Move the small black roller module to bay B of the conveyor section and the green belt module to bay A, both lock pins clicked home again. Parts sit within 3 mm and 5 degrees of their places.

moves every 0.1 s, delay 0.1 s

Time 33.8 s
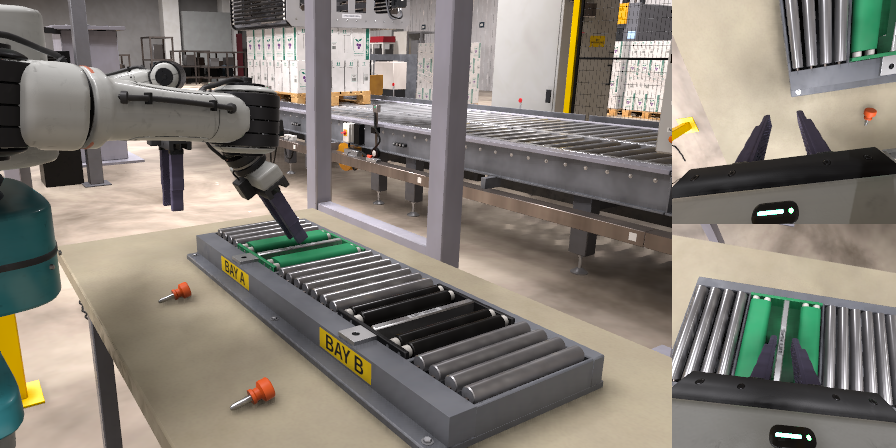C515 R479584535543587525552499415034e475519442 L416578560497600498551499414048e345528557

R494495448490500514504 L511505471496500507500e524492501
R494496445490500515500 L510505470496500507500e523489501
R493497443490500516504 L508504470495500507500e523489500
R495497443489500516500 L508503469495500507500e523489499
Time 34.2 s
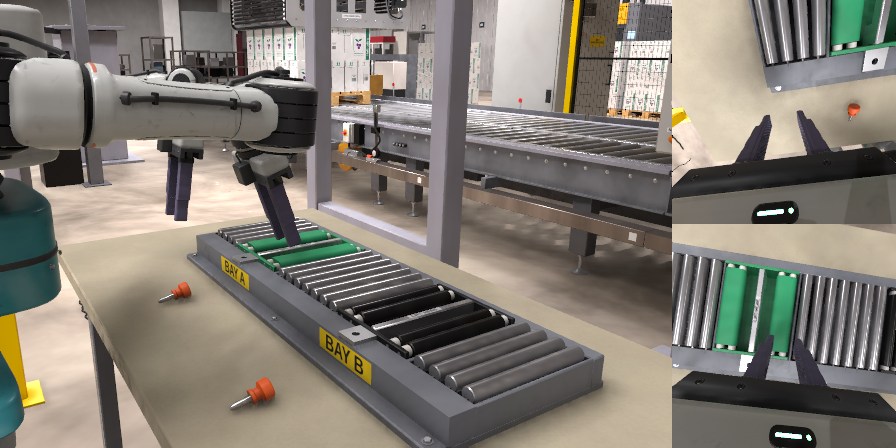C515 R476581512524596514553499415042e487518427 L421581548486599492551500414048e355524557

R496497443489500516503 L508503468495500506500e523491498
R496499444489500516500 L509503468496500506500e524491497
R496501445489500517503 L509503469496500507500e526493495
R496502445489500517500 L509503469495500507500e527498493
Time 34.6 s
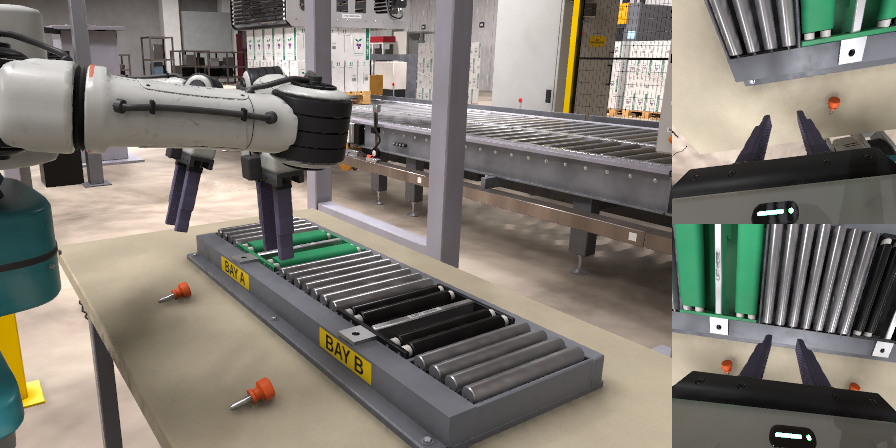C515 R475580491504600501553499415045e493519415 L424582535477596486551500414048e363520556

R496503445489500516500 L509502469495500507500e527496492
R497503444489500515500 L509502469495500507500e526497491
R499503443490500515500 L509502470495500506500e524501490
R501506443490500515500e504499462 L509503470495500507500e525499488
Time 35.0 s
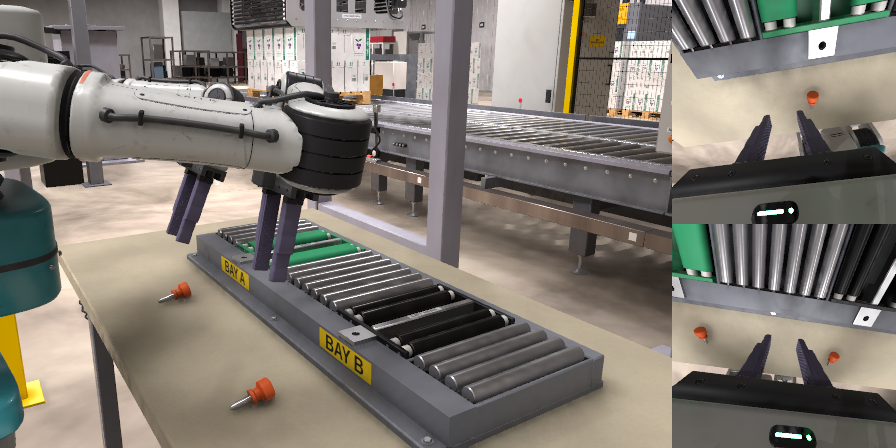C515 R473581464478596485554499416048e497523394 L428584520465591479551500414048e378519552

R503510444490500515500e502499464 L510504469496500507500e529498485
R504511446490500515500 L510509473496500506500e526504485
R504510448490500515500e498502472 L508515479497500505500
R503512454491500513500e498500478 L504517486498500503500
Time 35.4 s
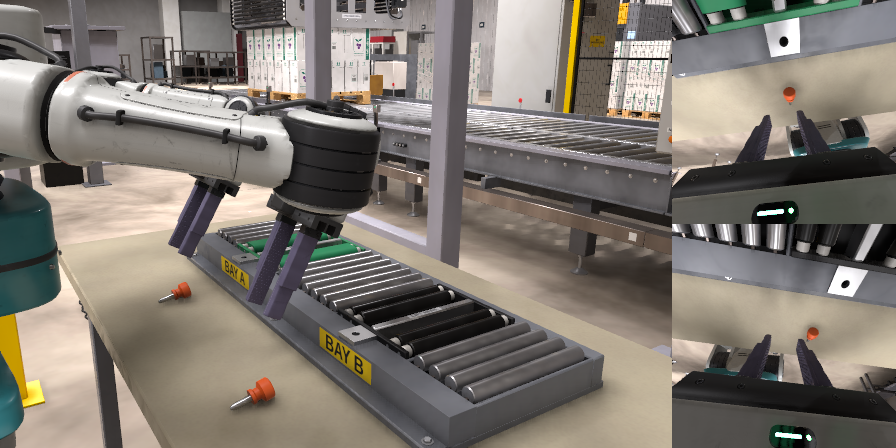C515 R474585439457586473554500416048e497523379 L432587507456586473551500414048e389521545

R502517462492500511500e498503486 L501517493
R501518475494500507500e498507493 L499514498
R501515489 L499509500
R500510497 L499504500
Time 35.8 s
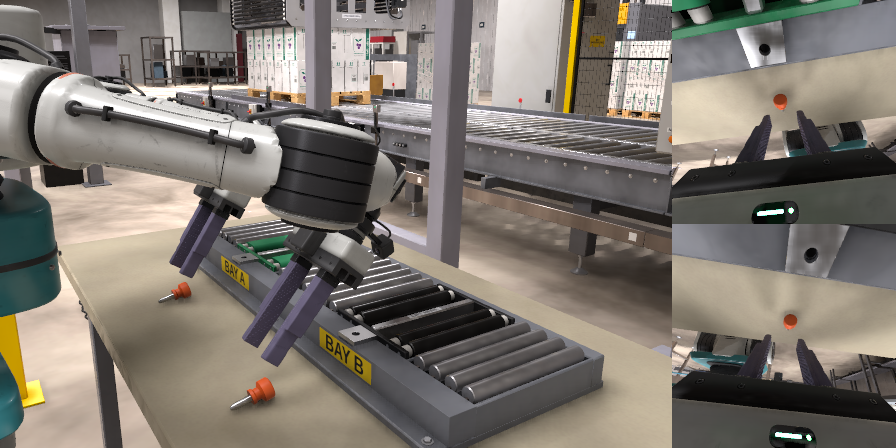C515 R475593425445576465553500415048e496526375 L433594505454585473551500414048e390524544

R500504500500500500500
hold
hold
hold
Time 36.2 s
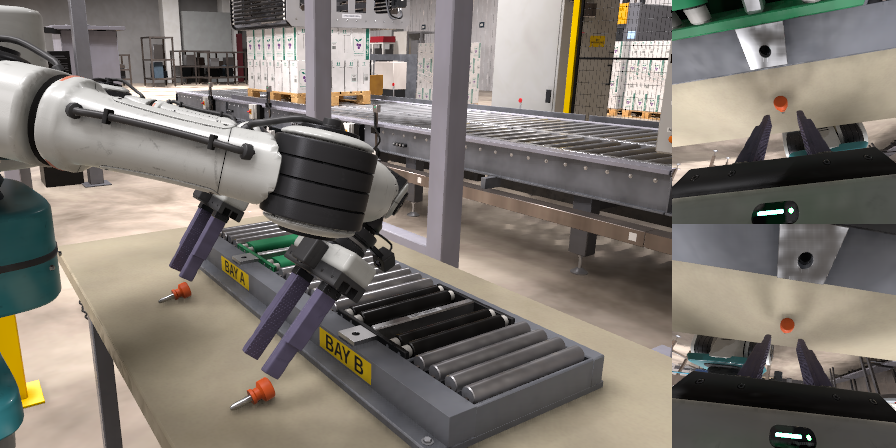C515 R475594425445576465553499415048e496526375 L433594505455585472551499414048e390524544

hold
R500500500
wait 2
R501505500 L500505501500499500500
R502511499500500500503 L500510503500499500497
R502518499 L500516503499500500507
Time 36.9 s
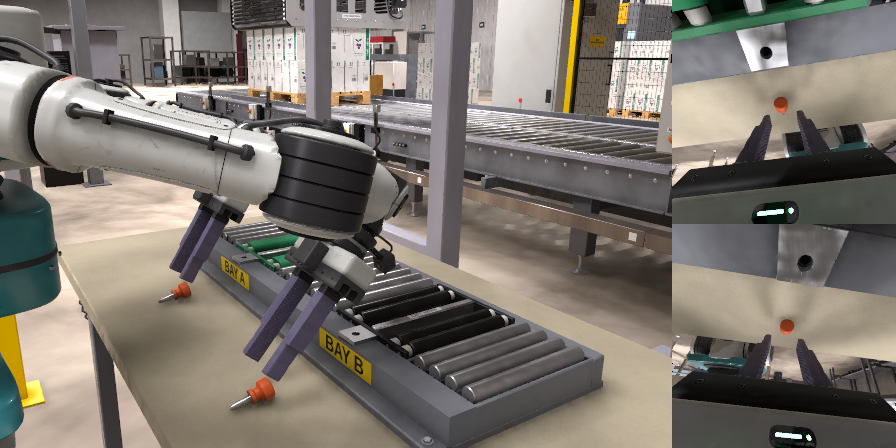C515 R475597425445576465554500416048e496527375 L433597505455585472552499415048e390525544

R502523499500500500496 L500520501
R500519499 L500519500
R500513500 L500513500
R500506500 L500507500
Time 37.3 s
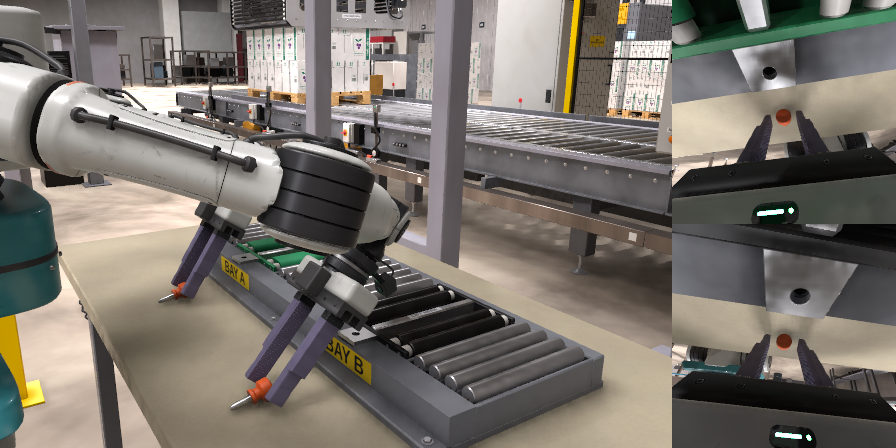C515 R476604425445576465553500416051e495530377 L433603506455584471552499414045e390529542

hold
hold
R500500500500500500460 L500499500501499500460
R500500500500500500460 L500499500500499500460
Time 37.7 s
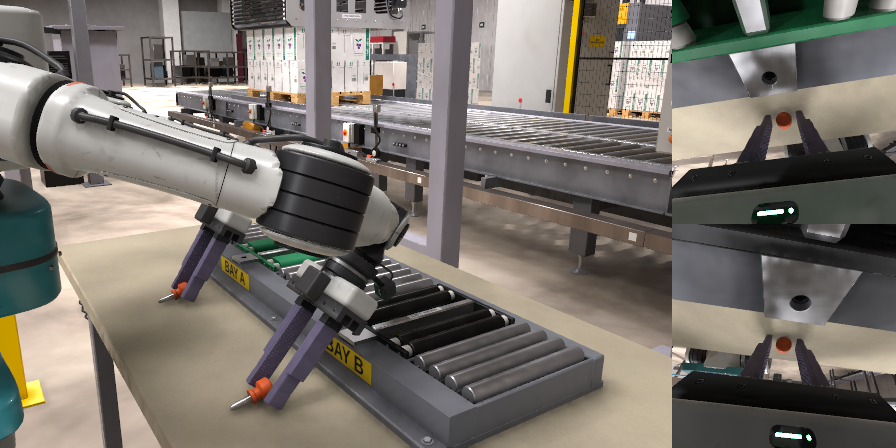C515 R476605425445576465554500416027e495530377 L433605505455585472552499415045e390530542

R500500500500500500473 L500500500500500500460
hold
hold
hold
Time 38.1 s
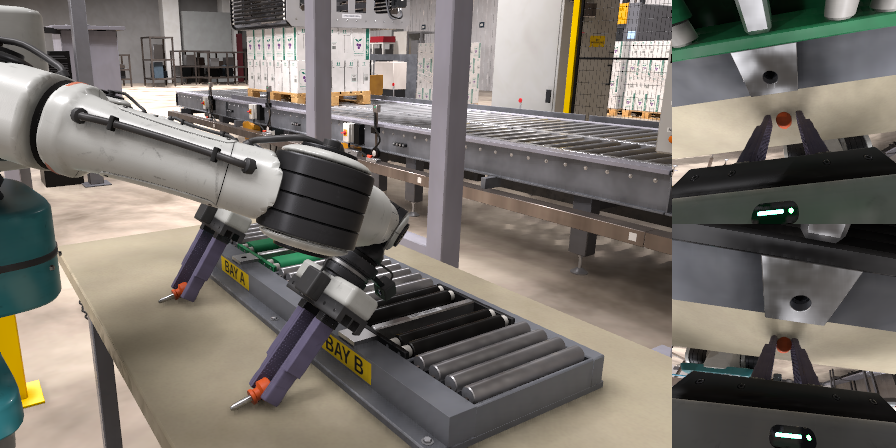C515 R476605425445576465554499416026e495530377 L433605505455585472552499415044e390530542

L500500500500500500460
L500500500500500500473
R500499500 L500499500
R500494501 L500494500
R501488501501500499500 L500488501500500499500
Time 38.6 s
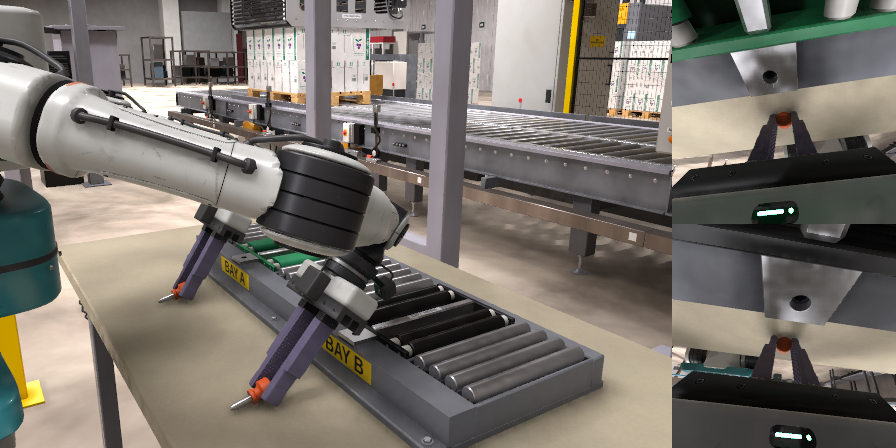C515 R476605425445576465554499416026e495530377 L433605505455585472552499415026e390530542

R503485502503500495500 L503485503502500495500
R506483504505500491500 L506484505505500492500
R509484505507500489500 L509484506508500488500e489482511
R512485506509500487500 L511486506509500486500e488481511
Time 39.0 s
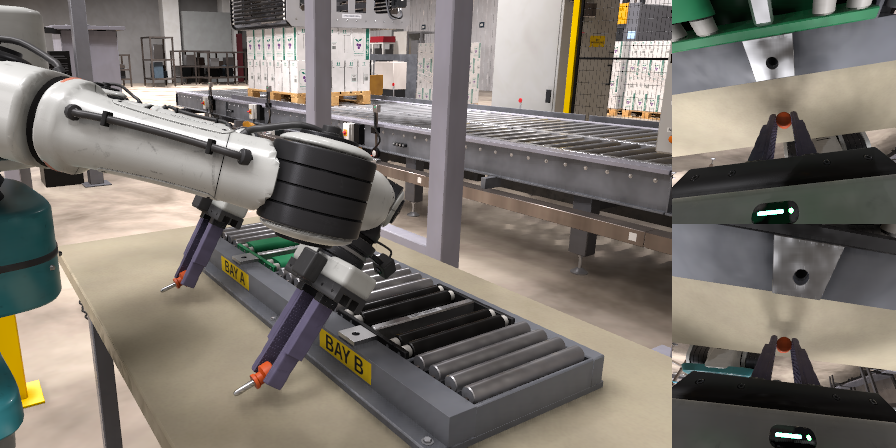C515 R478598426453583469554499416026e496525371 L434597507463590477552499415026e386523547

R513486507509500486500 L511486506509500486500
R513487508509500485500 L511485506509500485500
R513487509510500485500 L512484506509500485500
R514487509510500485500 L512486506509500485500
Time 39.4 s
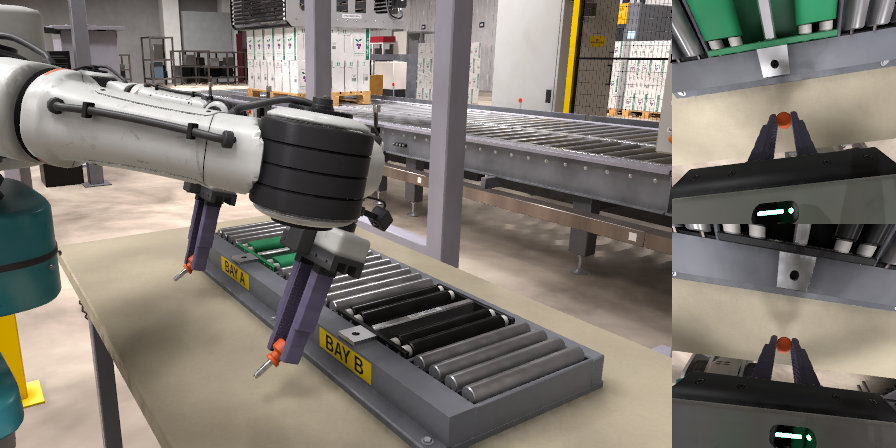C515 R483592429470593480553499415026e495521366 L439591509482598489552499414026e382518550

R516488510509500485500 L512488507509500485500
R515489511509500485500 L513489509510500485500
R514490510509500485500 L513490509510500486500
R515490509510500485500 L513491508509500486500
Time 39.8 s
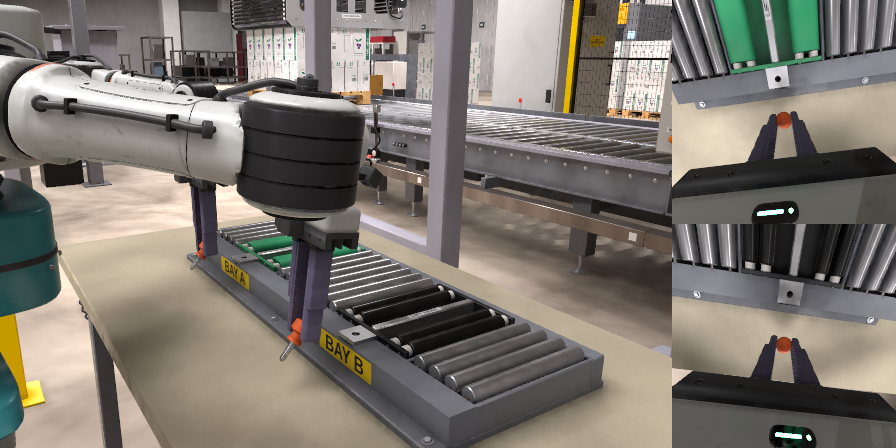C515 R489587433493600494553499415026e493517359 L444585512506600503552500414026e376514553

R515491509510500486500 L513492508509500485500e491494503
R515492509509500486500e495495488 L513492508510500485500e493494504
R516493509509500485500 L513492508510500485500
R516492509510500484500 L514493508510500485500
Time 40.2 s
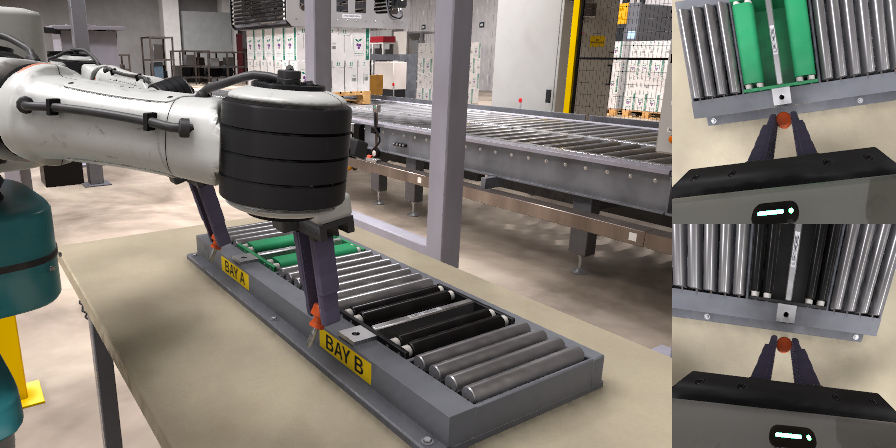C515 R497582438519598510553499415026e490515353 L450580516531593519552501414026e372511554

R515493509510500485500 L514493509509500485500
R514493509509500485500 L513492509509501485500
R512495509508500486500 L511494508509501486500
R511496508508500488500 L509497506508500488500
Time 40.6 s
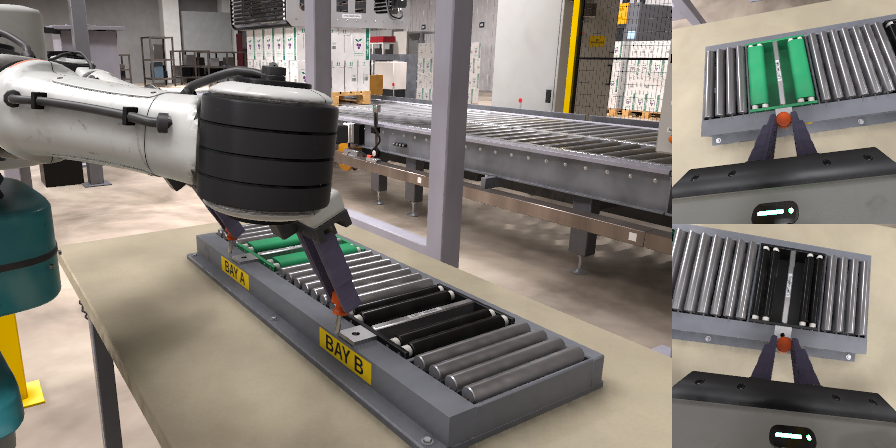C515 R503579441538590522552499415026e489516349 L455577519548582530551501414026e370513555

R508501505505500493500 L507502504505500492500
R505505503502500497500 L505506503
R502505502 L502505502501500499500
hold
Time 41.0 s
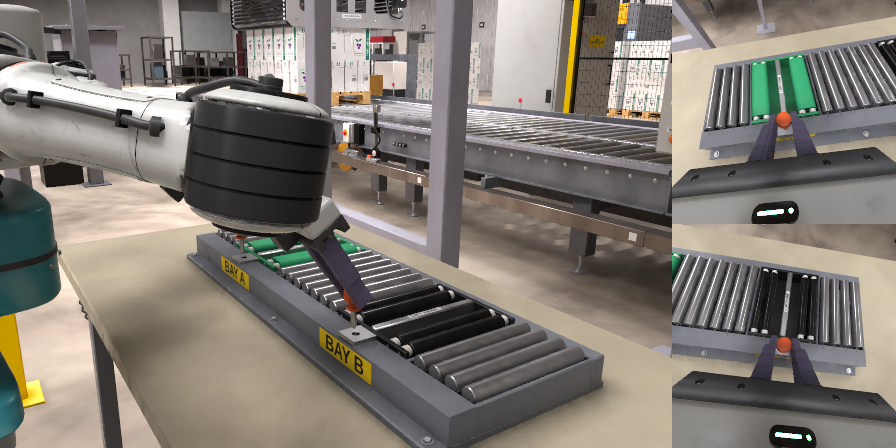C515 R506579443549582529552499415026e488517348 L458578521558573536551501414026e370516555

hold
hold
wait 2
L501500501
hold
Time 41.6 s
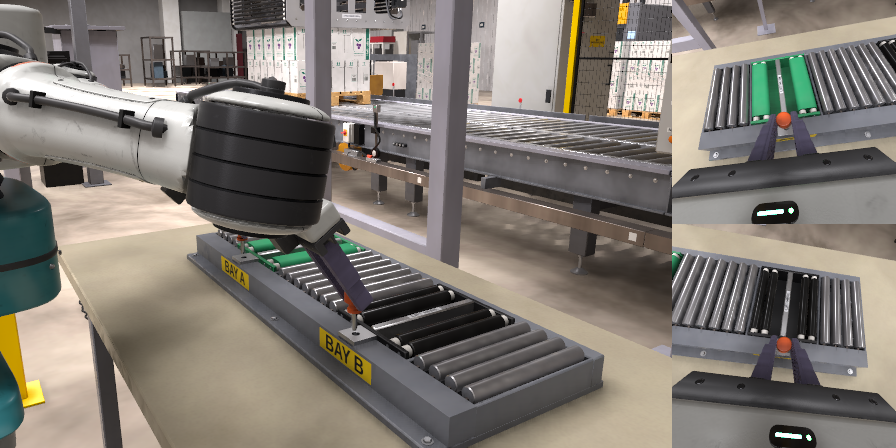C515 R506580444549582529552499415026e488517348 L458578521558573536551501414026e370517555

hold
hold
R501500501 L500501499
R502501502 L500502499
R501503502501500499500 L500504499e501500500
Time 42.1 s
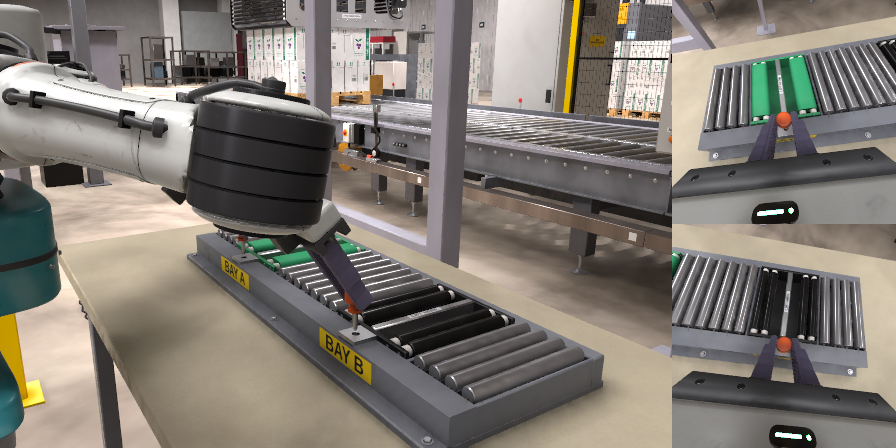C515 R507580444549582529552499415026e488517349 L459579521559573536551501414026e370517555

R500505501 L499506499e501500500
R500505500500500500500 L499506500
R501505500 L500506500
R501506500 L500506501
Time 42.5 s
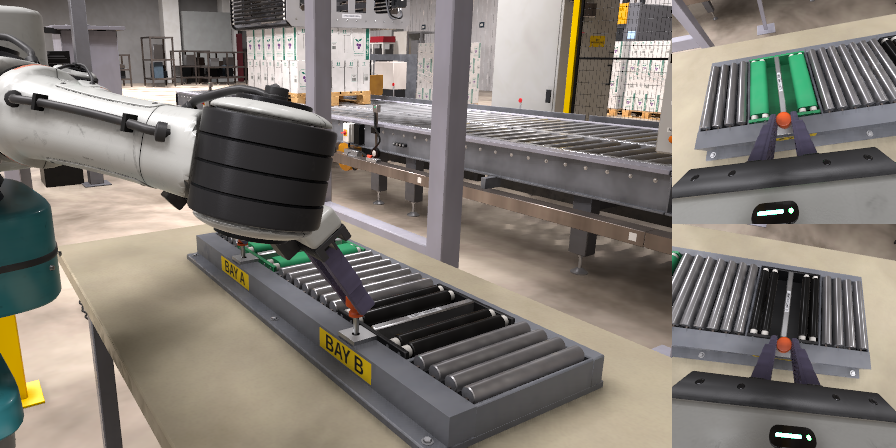C515 R507581444549582529552499415026e488518349 L458581521559573536551501414026e370517555

R500507500 L501505500
R499506500 L501505499
R499506499 L501506500
R499507499 L501507500
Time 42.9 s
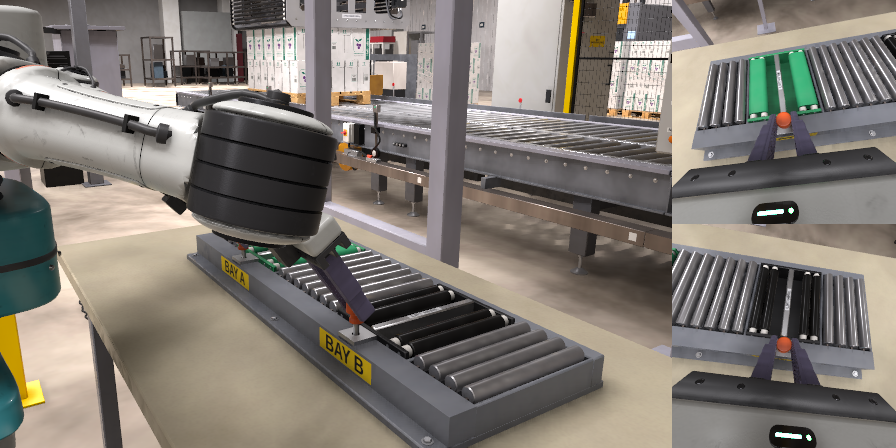C515 R507584444550582529552499415026e488519349 L459583521558572536551502414026e371519554

R499508500 L500507500
R500508500 L500506499
R499508500 L501507500499500500500
R500509500 L501509500
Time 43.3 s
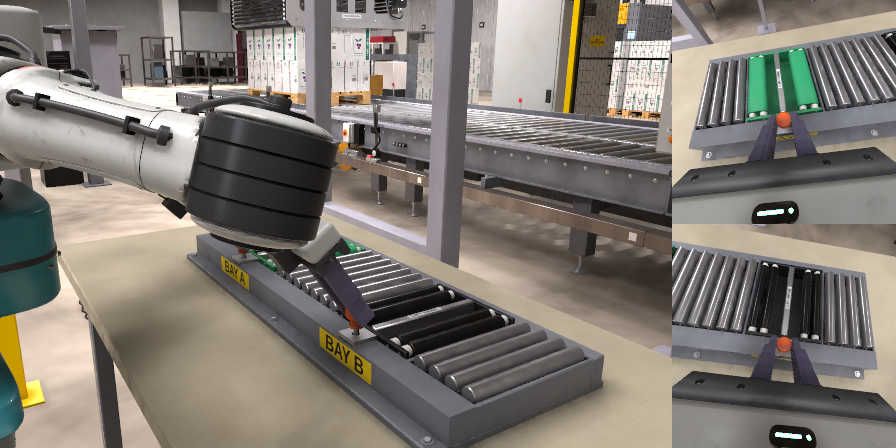C515 R507586444550581529552499415026e488520349 L459584521559572537552501414026e371520554

R500511500 L500511499
R500512500 L500512499
R500511500 L500513499
R500509500 L500511499
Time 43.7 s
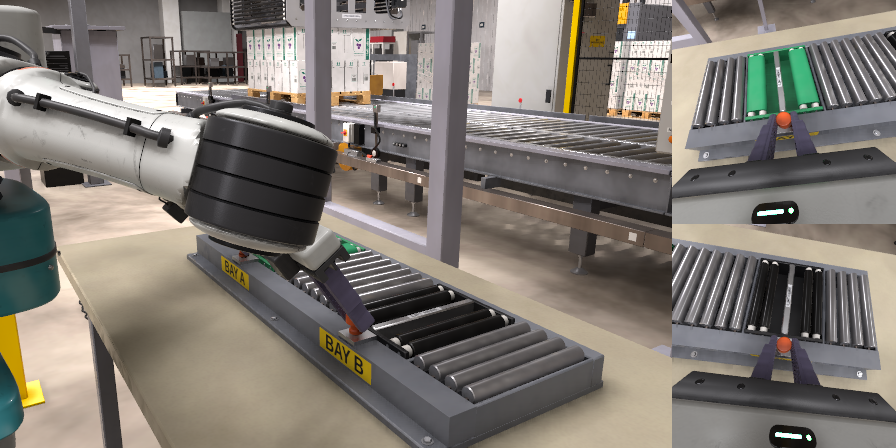C515 R507588444550581529552499415026e488521349 L459587521559572537552501414026e371522554

hold
R500507500
hold
hold
R501501501500500500500 L501501501500500500500
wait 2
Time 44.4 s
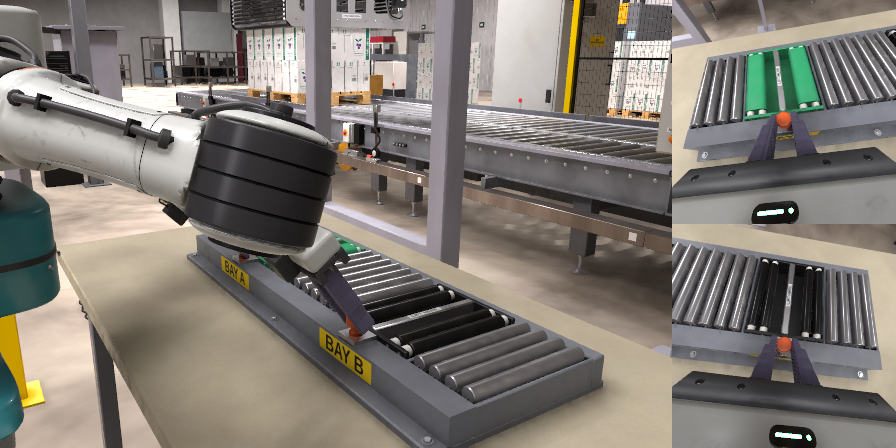C515 R507588444550581529552499415026e488521349 L459587521559572537552501414026e371522554

hold
R500500500 L500500500
hold
hold
hold
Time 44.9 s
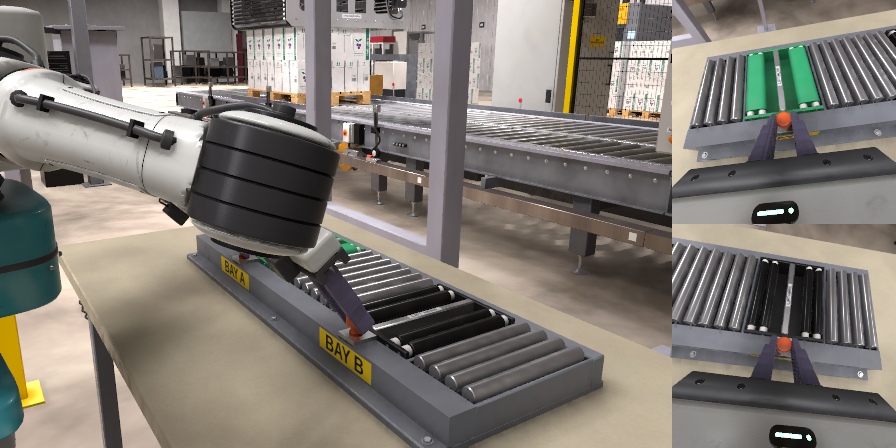C515 R507588444550581529552499415026e488521349 L459587521559572537552501414026e370522554

R500500500500500500520 L500500500500500500520
hold
hold
hold
hold
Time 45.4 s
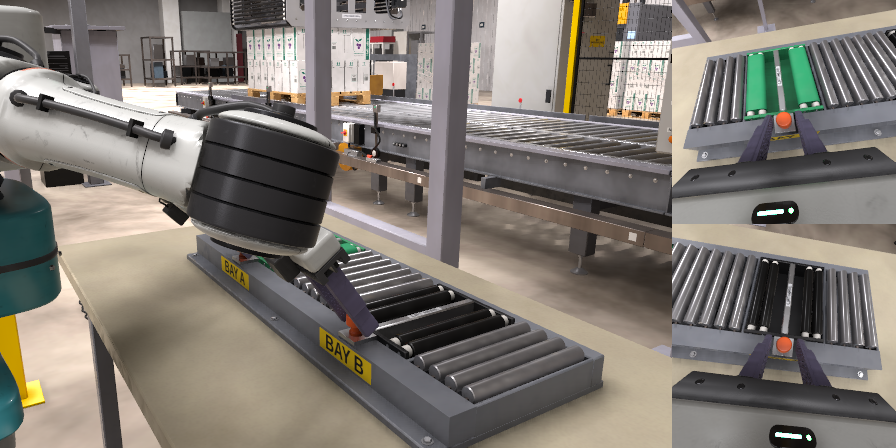C515 R507588444550581529552499415046e488521349 L459587521559572537552501414046e370522554

hold
hold
R500499500500500501500 L501497499499500501500
R499494500499500501503 L501491499499500502506
R498484500499500502500 L499481499497500504500
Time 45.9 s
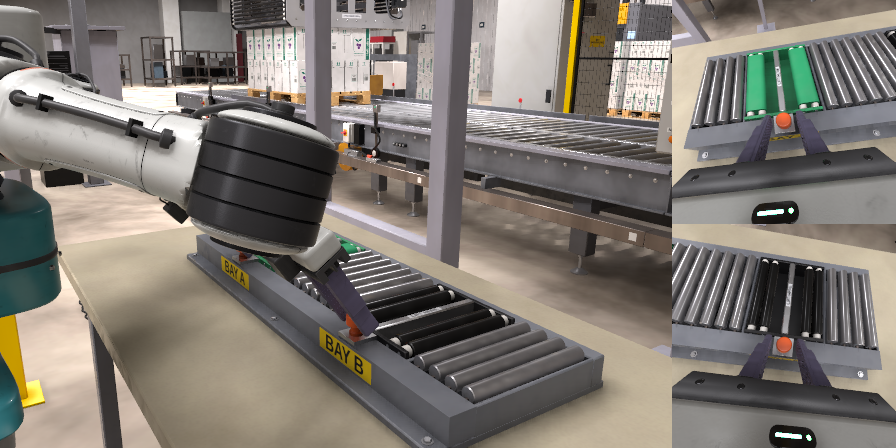C515 R507587444550582529552499415046e488521349 L459585521558573536552501414046e371521554

R497474500498500504515 L497474498495500508517
R497470498495500508500 L496473498493500512500
R496470496492500512522 L494475497491500515527
R495471496491500513500 L492475496490500516500
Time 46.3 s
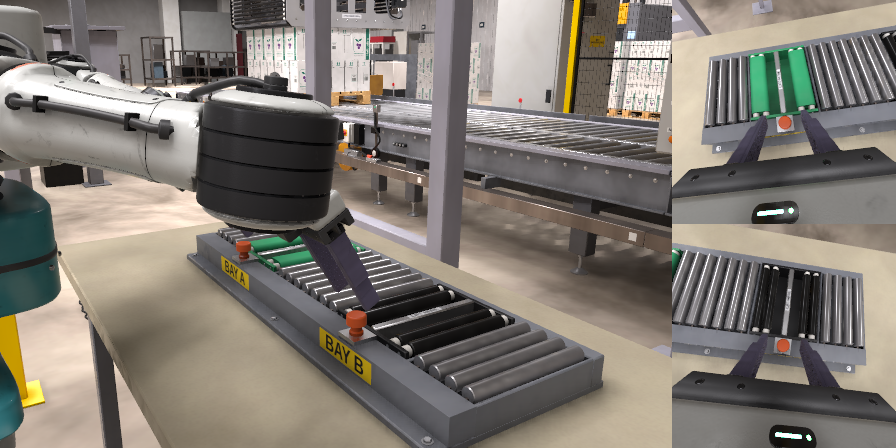C515 R505575443540589523552499415073e489516351 L457574520545585528552501414073e372511555

R494473496492500513509 L491475495490500516509
R495476496493500512500 L492477495491500515500e510480495
R496479497494500510500 L493479496492500513503
R496486498495500507500 L496485497494500510500
